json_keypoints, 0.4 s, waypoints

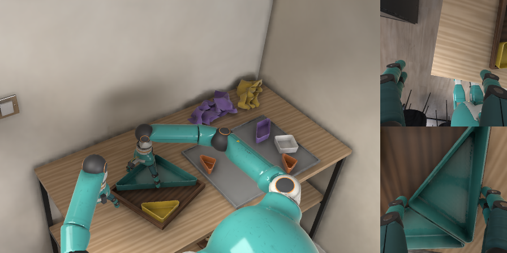R 623 -56 45, 0 0 -100, 99 15 0, 126, tips 0 -75 145, 12 73 147, -12 73 147. L 468 275 210, 0 0 -100, 0 -100 0, 126, tips 0 75 145, 12 -74 147, -12 -74 147. Base. Camera -380 828 1469, 50 -57 -65, -71 -70 7
{"right": {"points": [623.0, -56.5, 165.2, 550.7, -67.1, 45.2, 695.2, -45.4, 45.2], "thumb": [0.0, -75.5, 145.4], "index": [11.5, 73.5, 146.5], "middle": [-11.5, 73.4, 147.0]}, "left": {"points": [467.9, 274.6, 329.7, 468.0, 201.5, 209.7, 467.8, 347.6, 209.7], "thumb": [0.0, 75.1, 145.4], "index": [11.5, -74.1, 146.5], "middle": [-11.5, -74.1, 146.5]}, "base": [0.0, 0.0, 0.000]}

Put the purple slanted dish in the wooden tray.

{"right": {"points": [622.8, -57.3, 174.2, 550.5, -68.0, 54.2, 695.0, -46.3, 54.2], "middle": [-11.5, 73.8, 147.2]}, "base": [-0.1, 0.0, 0.000]}
